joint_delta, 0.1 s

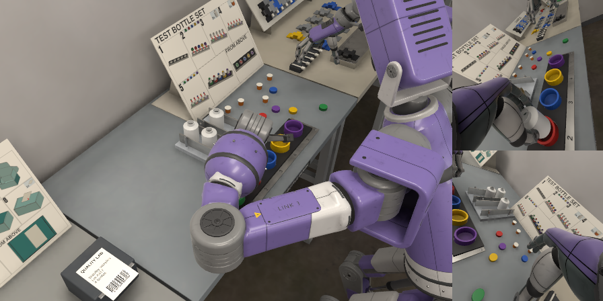R joints 88 91 -49 116 98 -63 -5, 449 -344 162, 0 0 -100, 87 50 0, 96, tips 15 -12 123, 24 105 124, 6 106 125, -10 40 66. L joints 116 60 -88 135 -109 57 -150, 413 89 99, 0 0 -100, -64 76 0, 35, tips 15 -21 124, 25 -72 125, 7 -71 125, -10 -42 56. Torso joints 398. Base. Camera -17 792 922, 42 -58 -70, -81 -58 -1

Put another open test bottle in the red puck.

Rt500500500i500500500m499500500r500500500 L498499499497498499498485t502481495i498512497m500509497r500500500 B500500500
